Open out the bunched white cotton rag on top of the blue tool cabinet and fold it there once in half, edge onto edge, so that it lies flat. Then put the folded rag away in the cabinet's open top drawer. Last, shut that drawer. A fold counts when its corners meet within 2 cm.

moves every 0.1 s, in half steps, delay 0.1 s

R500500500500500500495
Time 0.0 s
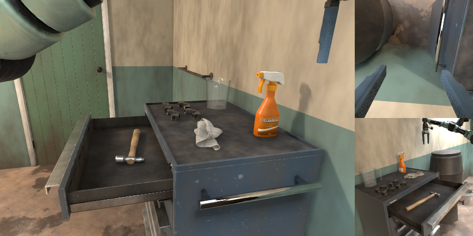C518 R573509351500600500475500597080e515469310

R489510522500508500500
R472524555500520500494
R459532576500526500500
R457534582500528500496
R458534580500528500500
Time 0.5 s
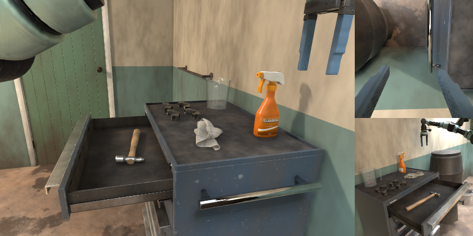C518 R567515364500600500490500600066e516470312

R458534580500528500495
R457534582502528501500
R457536582502528501495
R458536580500528500500
R458536578500528500496
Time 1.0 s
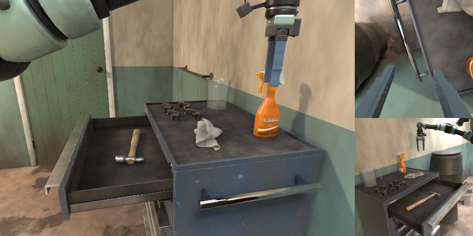C518 R555525387500600500518500598056e516474323

R460538579503526499500
R460540579505526498496
R461542577505528498500
R462544575505526498496
R462544575507526498500
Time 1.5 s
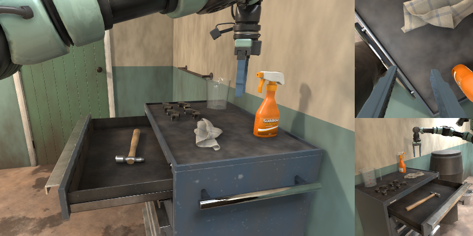C518 R544536409501600502543498590044e513479338

R464546576507526498496
R463546578506526496500
R463546578506526496500
R472532555505520498500
R489514523
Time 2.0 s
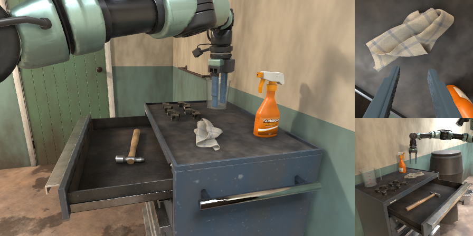C518 R534549430504600506564492577040e505487354

hold
hold
R500500500501502498497
R496504500504510489497
R494510500510520480500
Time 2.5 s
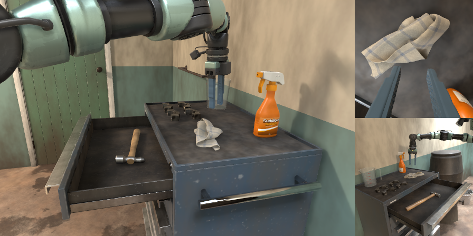C518 R533550431509599508567488573037e505487354

R490514498511524478500e517468464
R490514498511526478500
R489514500511526477500
R491516501511526477497
R492514499511526478500
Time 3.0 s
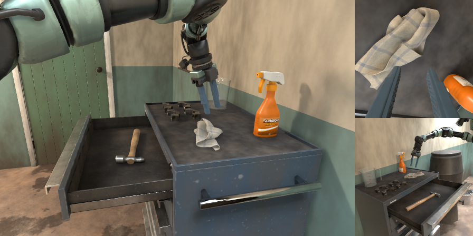C518 R530554431531594513577467555034e507481349

R489514500511524478500
R489514500510524476500e486502518
R489514500510526476497e487512521
R492514499511526477500e486516525
R492514499511526477500
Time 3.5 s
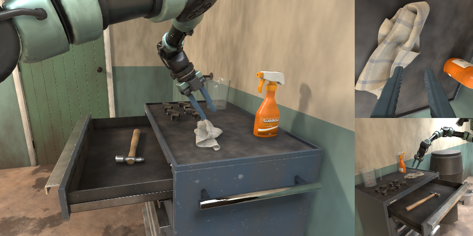C518 R528558431554583511577445532031e504480352

R489516500509526478500
R491514501510526476497
R492514499511524477500
R492514499511524478500
R496518499507520481500
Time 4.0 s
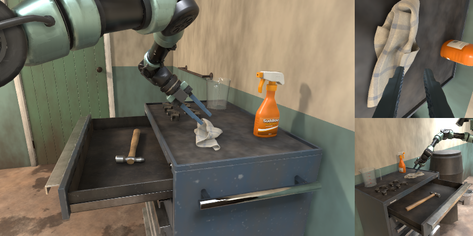C518 R525562431573568503567427507028e497485362

R502524501505512487500
R508528501502506494500
R512528498501502498500
R506516500
R502506501
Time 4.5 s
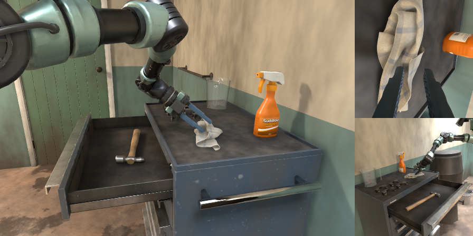C518 R527568431579561499561421499028e492493367

hold
hold
R509500499
R517502500
R522502500
R520502499
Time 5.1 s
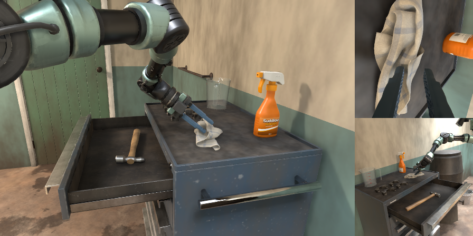C518 R529569431579561499561421499028e493493367

R520502499e512510492
R520502499e515514489
Re508512497
R504500500
hold
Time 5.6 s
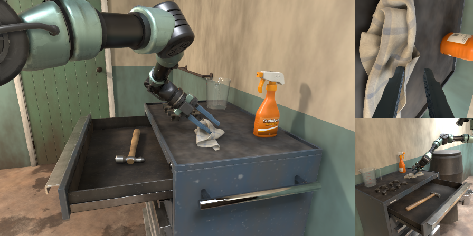C518 R533569431579562499562421499028e495496365

R500500500500500500472
hold
hold
hold
hold
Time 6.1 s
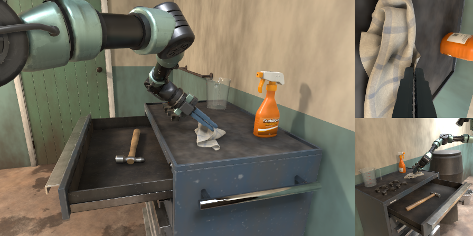C518 R534569431579561499561421499002e496496365

hold
R494478500499500513500
R486456497501500524500
R487448495502500529500
R489450496500500528500
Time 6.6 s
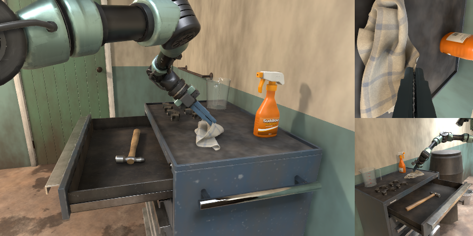C518 R532563430571570500570429499002e498492362

R493450497499500530500
R495450496499500530500
R500448496500500532500
R503446497500500532500
R503448497501500530500
